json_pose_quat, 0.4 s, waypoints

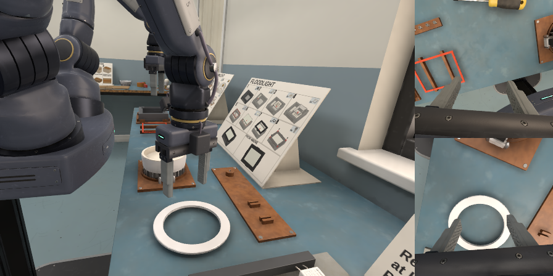R 342 -257 70, -1 1 -100, 90 44 0, 74. L 319 209 196, 0 0 -100, -37 -93 0, 74. Base. Camera 263 -646 293, 28 91 -31, 96 -27 6
{"right": {"position": [0.342, -0.257, 0.070], "rotation": [0.004, -0.529, -0.848, -0.001], "gripper": 0.074}, "left": {"position": [0.319, 0.209, 0.196], "rotation": [0.002, -0.982, 0.188, -0.002], "gripper": 0.074}, "base": [0.000, 0.000, 0.000]}

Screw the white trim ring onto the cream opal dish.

{"right": {"position": [0.349, -0.296, 0.035], "rotation": [0.003, -0.463, -0.887, 0.000]}, "left": {"position": [0.319, 0.208, 0.196], "rotation": [-0.001, -0.982, 0.188, 0.001]}}
